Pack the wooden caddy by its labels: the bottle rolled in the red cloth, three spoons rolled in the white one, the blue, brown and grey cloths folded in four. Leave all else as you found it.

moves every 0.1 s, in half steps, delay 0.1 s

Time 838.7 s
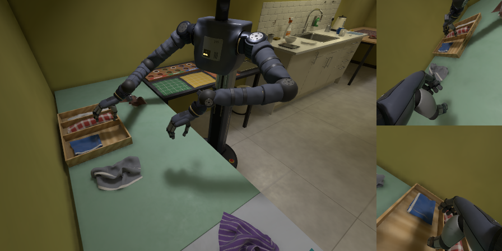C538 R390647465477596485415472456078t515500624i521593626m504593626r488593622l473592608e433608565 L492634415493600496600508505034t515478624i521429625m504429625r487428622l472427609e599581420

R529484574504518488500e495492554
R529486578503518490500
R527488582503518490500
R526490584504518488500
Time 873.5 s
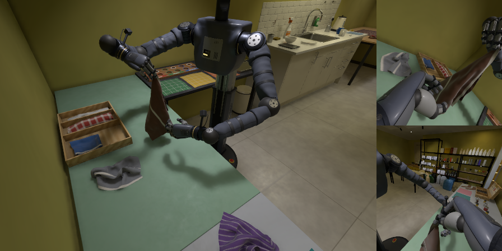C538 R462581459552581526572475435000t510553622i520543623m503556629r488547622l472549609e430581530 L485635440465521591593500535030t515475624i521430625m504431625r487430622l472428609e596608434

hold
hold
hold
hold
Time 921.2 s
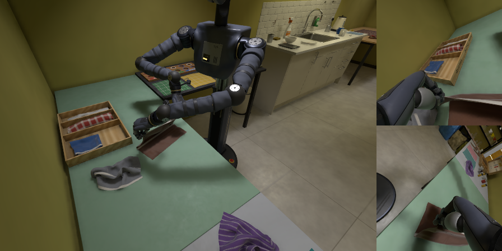C538 R488655481472596508556523420000t510553622i520543623m503556629r488547622l472549609e429603550 L446652432483597516597520484000t514458625i520450625m505453625r487453621l472451609e553594430

R515514488505500507500 L515516488507500508500
R511512492504500505500 L512512490
R507508495503500504500 L507510495504500502500
hold
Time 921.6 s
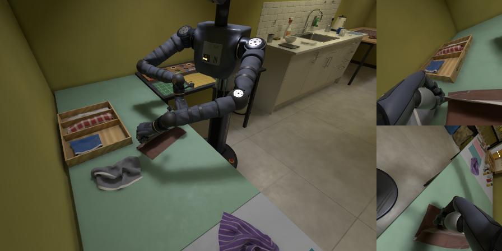C538 R491658479468594512555529421000t510553622i520543623m503556629r488547622l472549609e432605544 L448655430479596520596524485000t514458625i520450625m505453625r487453621l472451609e556598430

hold
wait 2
L500500500
hold
R501504498 L504502497501500503500
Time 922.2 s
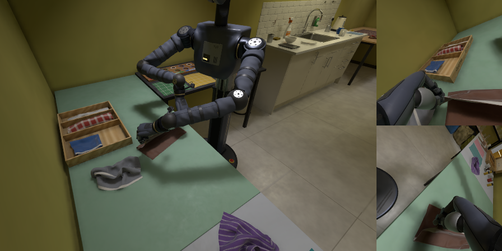C538 R491658479468594511555528421000t510553622i520543623m503556629r488547622l472549609e432605544 L448655430479596520596524484000t514458625i520450625m505453625r487453621l472451609e556598430

R504506497502498501500 L506506497
R508510497 L511512492501500503500
R509512496503498504500 L514514490502500505500
R509514496502496505500 L516518490502498505500e514512498
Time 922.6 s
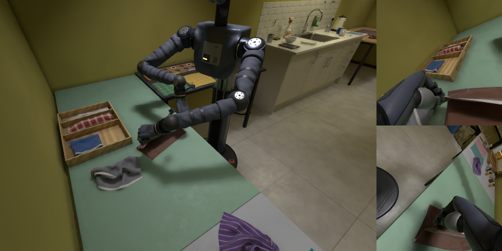C538 R492660478466593512555530422000t510553622i520543623m503556629r488547622l472549609e433606542 L450657429476595521595527485000t514458625i520450625m505453625r487453621l472451609e559601430

R509514496 L514518491502498505500
R508514497503498504500 L513516493
R506514497503498504500 L513518493503500504500
R507514495503496504500 L512516490502500505500
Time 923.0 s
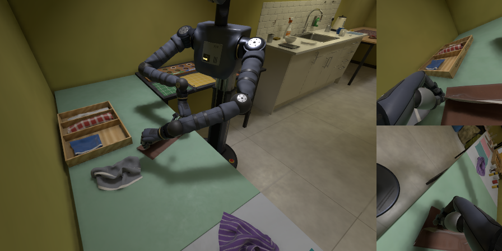C538 R494664477463592513556533424000t510553622i520543623m503556629r488547622l472549609e435607539 L453662426473594522594531486000t514458625i520450625m505453625r487453621l472451609e561604431

R509514496 L514520491
R507514495501498503500 L512518490501500503500
R507514495501500503500 L511518492503500504500
R507514495 L510518494
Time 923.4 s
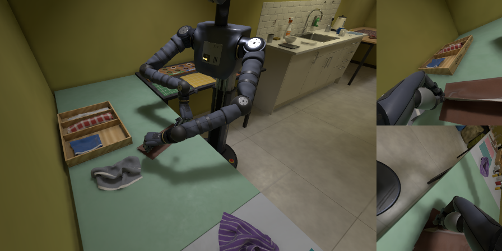C538 R495666476461591514556535425000t510553622i520543623m503556629r488547622l472549609e438609537 L455665425471593523593533486000t514458625i520450625m505453625r487453621l472451609e563607433

R507514495502500501500 L510518494
R506514497501500503500 L511518492502500501500
R506514497501500503500 L511518492501500503500
R505514496 L508518493501500503500
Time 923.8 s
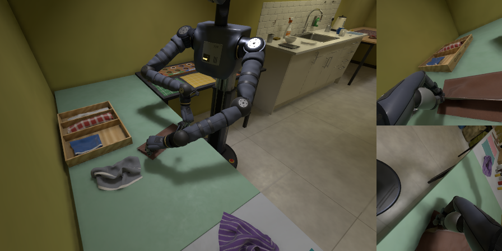C538 R496670475460590515556537425000t510553622i520543623m503556629r488547622l472549609e440610535 L458669423469592523593534486000t514458625i520450625m505453625r487453621l472451609e564610434

R506512497 L506516497
R504510497502500501500 L504512497
R501506498 L504508497
R501502498
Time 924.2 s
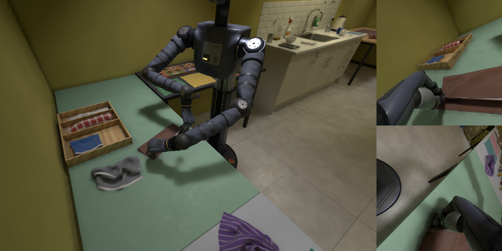C538 R497672474459590515555538426000t510553622i520543623m503556629r488547622l472549609e441611534 L459672422469592524593535486000t514458625i520450625m505453625r487453621l472451609e563612436

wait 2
L500500500
Rt506506497m501504499r501505500l499504500
Rt506495501m502505500l499505501
Rt506495501m502505500r501505500l497509502
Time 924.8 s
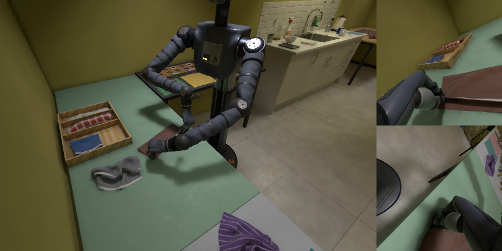C538 R497672474459590515555538426000t509553621i520542622m503560628r489551622l472552609e441611534 L459672422469592524593535486000t514458625i520450625m505453625r487453621l472451609e563612436

Rt506495500m501505500r501505500l497509502
Rt506493500m500505499r500505500l498509502
Rt505491501m500505499r500505500l498510501
Rt504487502m500505499r500505500l499510501
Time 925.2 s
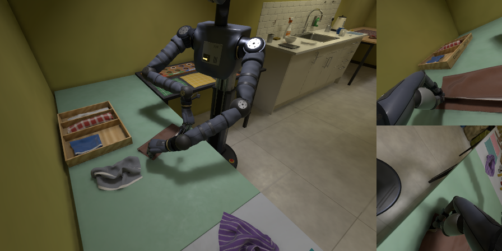C538 R497672474459590515555538426000t509546621i519535619m505566628r489557622l469564612e441611534 L459672422469592524593535486000t514458625i520450625m505453625r487453621l472451609e563612436

Rt503484503m500505499r500505499l500509500
Rt502482504m500505499r500505499l500509500
Rm500505499r499506500l501508499
Rt503488503m500505499r499508501l502507499
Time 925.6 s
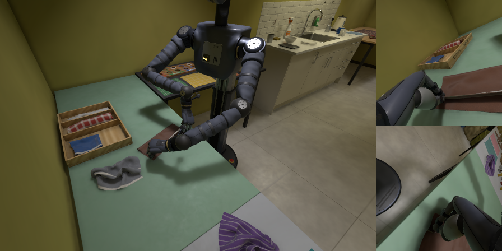C538 R497672474459590515555538426001t508535622i519530616m505572626r489563621l468576612e441611534 L459672422469592524593535486000t514458625i520450625m505453625r487453621l472451609e563612436

Rm500506499r499508501l502507499
Rm500506499r500508501l502507498
Rm500507500r500508500l503506498
Rm500506500r500508500 Li500515493l500499500
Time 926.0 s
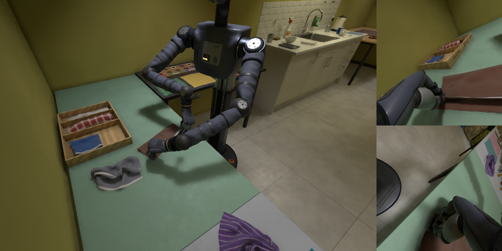C538 R497672474459590515555538426014t510527624i519533618m504579625r488574622l471584610e441611534 L459672422469592524593535486000t514458625i520450625m505453625r487453621l472451609e563612436

Rr499507500 Lt503484493i500507497m499500498r500495501l499495500
Rr499507500 L501498498t502502498i502493501m499486502r499486501l498485501
Lt501513500i502486501m499484501r500483500l500485500
L499500502t500516500i501484499m500486499r501487500l501489500
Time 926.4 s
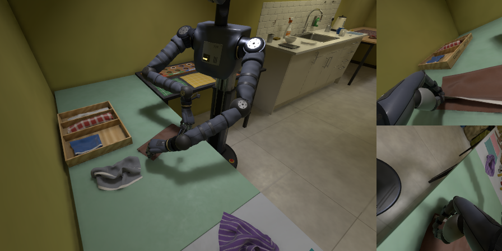C538 R497672474459590515555538426017t510526624i519533618m504583625r487582622l473586609e441611534 L459672422469592524593535486003t515461623i520444626m504443626r487441622l471439610e563612435

Li501488499m500490499r501493500l501494499
Lt500505500i501495499m500494500l501495499
Li501500500m500497501
Li500501500r500499500l500498500
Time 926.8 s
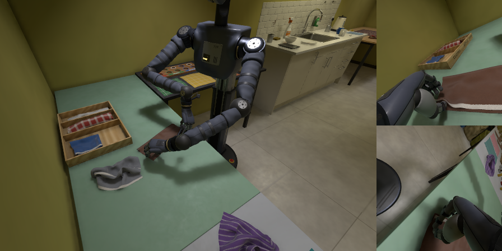C538 R497672474459590515555538426017t510526624i519533618m504583625r487583622l473586609e441611534 L459672422469592524593535486025t515473624i521433625m504433625r488434622l473431609e563612436

Lt500499500
R503500499 L504500497
R508500497 L507500495
R514500494 L511498492
R521498491 L514496490
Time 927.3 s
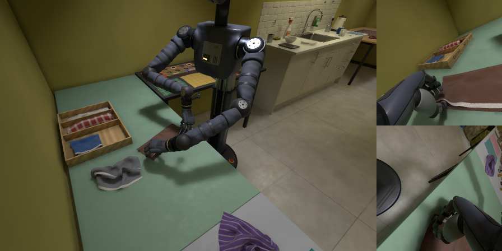C538 R499672474459590515556538426017t510526624i519533618m504583625r487583622l473586609e442612533 L460672421469592524593535486024t515473624i521433625m504433625r488433622l472431609e564612435

R521496491 L515496488
R518496491 L515494488
R516494495 L512490490
R513488496 L511486492
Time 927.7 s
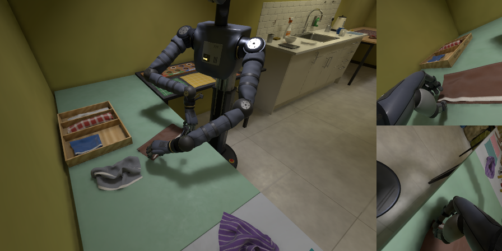C538 R503671472459590515555538426017t510526624i519533618m504583625r487583622l473586609e445613530 L463671419469592524593535487024t515473624i521433625m504433625r488433622l472431609e567611434

R511484497 L508482493
R511482497 L507480495
R508484497 L506482497
R504488500 L504488497
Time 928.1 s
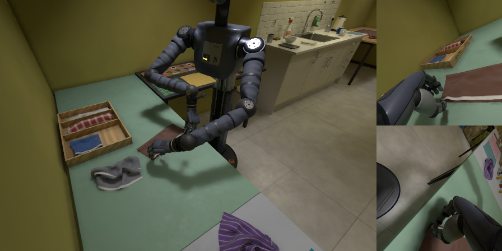C538 R505668471459590515556538426017t510526624i519533618m504583625r487583622l473586609e446612527 L465667418469592524593535486024t515473624i521433625m504433625r488433622l472431609e570610432

R502492501 L501492498
hold
hold
hold
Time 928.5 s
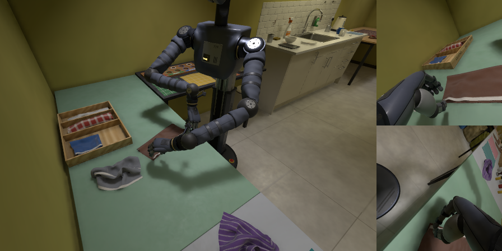C538 R506666471459590515555538426017t510526624i519533618m504583625r487583622l473586609e446612527 L465666417469592524593535486024t515473624i521433625m504433625r488433622l472431609e571609432

R500496500498506499500t505493500i502523507m500491500r500492500l500491500 L503494499498500499500t500509500i500491500m500491500r500491500l500491500
R497490501496514498500t505484500i502549507m499500500r500501500l499500500 L505488498496500495500t500518500i500483500m500484500r500485500l500484500
R495486502494522495500t504477500i501552506m500510500r500510500l500509499 L510484494494500495500i500484500m500484500r500485500l501486500
R494486503492526494500t501480500i500535501m500516500r500516500l500514498 L513480493492500494500r500490500l501493500
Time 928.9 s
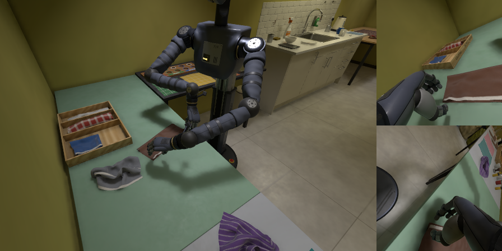C538 R505664471463591517549534420053t515512625i521576626m504583626r487584622l472587609e446613529 L466664416471593521594532486053t515487624i521419625m504419626r488419622l472417609e572607430

R491486504491528495500t500487500i500518499 L514478494492500494500l500496500
R493486505492530494500l500504499 L514476494492502494500l500498500e516470482
R491488504494530495500 L514476494492502494500e515468481
R489490503493530496500 L515476492492500494500
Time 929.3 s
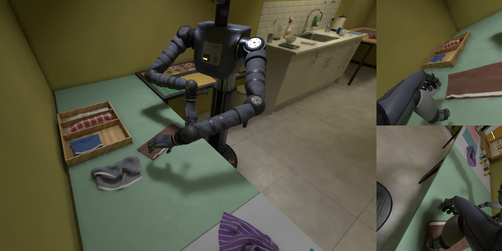C538 R504662472471594519531527409080t515499625i521594625m504594626r487595622l472595607e445615533 L470659415476596515595526483060t515491624i521416625m504416625r488415622l472413609e576601426

R488494505491530495500 L517478493492500494500
R490496506492528494500 L519476494492500494500
R488498505492528494500e497508519 L519474494492500494500
R488500505492530494500 L520474497494502495500
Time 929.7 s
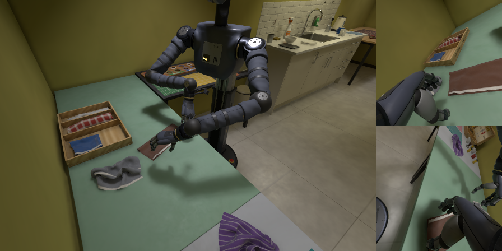C538 R501661473480596518510521403080t515499625i521594625m504594626r487595622l472596607e445618537 L474653413481598509596521482060t515491624i521416625m504415625r488415622l473413609e580595423

R486502506491530495500 L521476495496502495500
R484502505491530495500 L521476495496500495500
R483502507492530494500 L522474496494500495500
R483504507494528495500 L524474497494500495500
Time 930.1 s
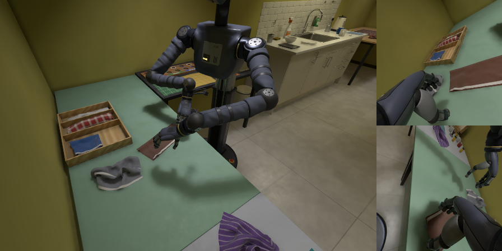C538 R498661475489598515485514402080t515499625i521594625m504594626r487595622l472596607e445621543 L479647412485599504597516480060t515491624i521416625m504415625r488415622l473413609e585590421

R480506508493528496500 L526474498496500495500
R478508507491530495500 L528474499496500495500
R478510507492530494500 L528474499496500495500
R477510509492528494500 L529474497494502495500
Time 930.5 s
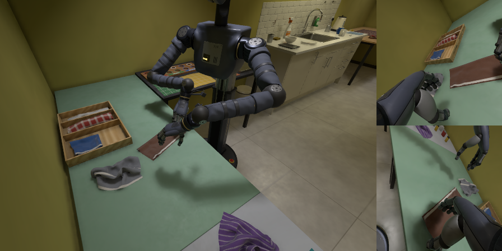C538 R494663476496599512467510406080t515499625i521594625m504594626r487595622l472596607e446624549 L485642411488599501597512480060t515491624i521416625m504415625r488415622l473413609e590586419

R476512508491528495500e498506526 L529472497494502495500
R474514507491530495500 L530474500496500495500
R476514508494526495500 L527476500496500495500
R480514508496522495500 L524478501496500495500
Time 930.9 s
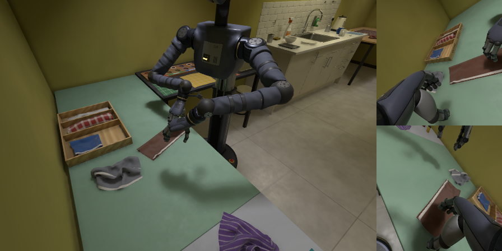C538 R488666477503600506446506416080t515499625i521594625m504594626r487595622l472596607e446626555 L492636411492600496597507479060t515491624i521416625m504415625r488415622l473413609e596582419

R487510504495518497500 L518484500
R489508503496512498500 L513490498e510486498
R493504501498506499500 L507494499
L502498501498500499500
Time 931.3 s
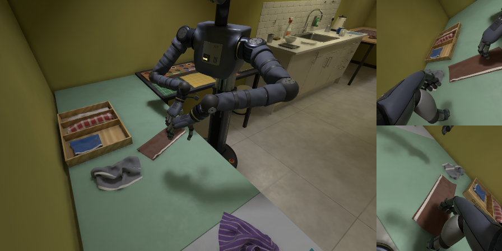C538 R486668478504600503439505421080t515499625i521594625m504594626r487595622l472596607e446627558 L494634410492600496598507479060t515491624i521416625m504415625r488415622l473413609e599579418

hold
hold
Rt500499500i500494500m500493500r500493500l500494502
Ri500489501m499490500r499489500l497491503
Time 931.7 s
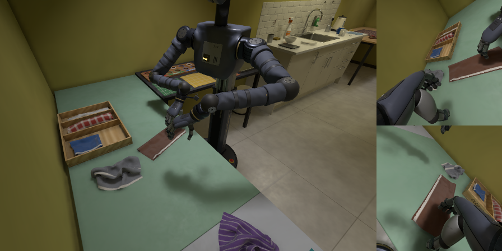C538 R486668478504600503439505421079t515499625i521593625m504593626r487593622l472594607e446627557 L494634410493600495598506479060t515491624i521416625m504415625r488415622l473413609e599579418

Ri503495502m498495503r497491501l497491503
Ri502495502m499495502r497493501l499493502
Ri501495501m499495502r499494501
Ri500492501m500493501r500493501
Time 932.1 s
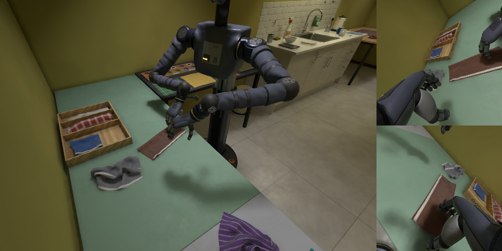C538 R486668478504600503440505421071t515498625i523584627m503584628r484582623l470584610e446627557 L494634410493600495598506479060t515491624i521416625m504415625r488415622l473413609e599579418

Ri500492501m500493501r501493501l500499500
Ri499492500m501492500r501493500l500499500
Ri499491500m501492500r501492500l500499500
Ri499491499m500492499r501492500l500498500
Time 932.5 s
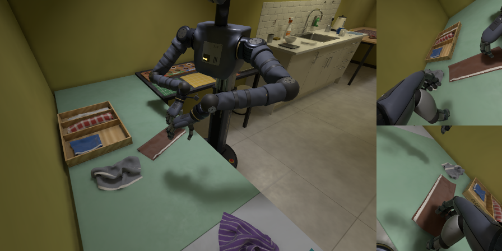C538 R486668478504600503440505421061t515498625i522573628m503574629r485573624l470583610e446627557 L494634410493600495598506479060t515491624i521416625m504415625r488415622l473413609e599579418

Ri499491499m500492499r501493500
Ri499491499m500492499r501492499l501498500
Ri499492499m501492499r501492499l501498500
R500504500i500492499m501492499r501492498
